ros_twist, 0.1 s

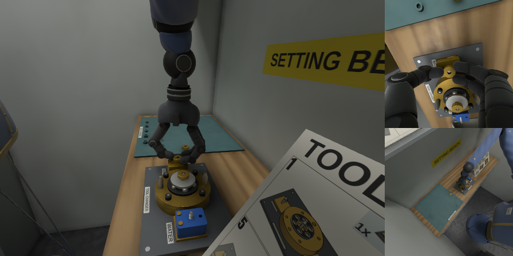R 591 -259 57, 0 0 -100, 82 -57 0, 17, tips 0 -22 158, 15 17 160, -15 19 160. Camera 394 -649 328, 49 79 -37, 86 -51 5

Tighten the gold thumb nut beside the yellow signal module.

twist: {linear: {x: 0.000, y: 0.000, z: 0.000}, angular: {x: 0.00, y: 0.00, z: -1.84}}
gripper: {position: 0.003}
thumb: {thumb_x: 0.000, thumb_y: 0.000, thumb_z: 0.000}
index: {index_x: 0.000, index_y: 0.000, index_z: 0.000}
middle: {middle_x: 0.000, middle_y: 0.000, middle_z: 0.000}
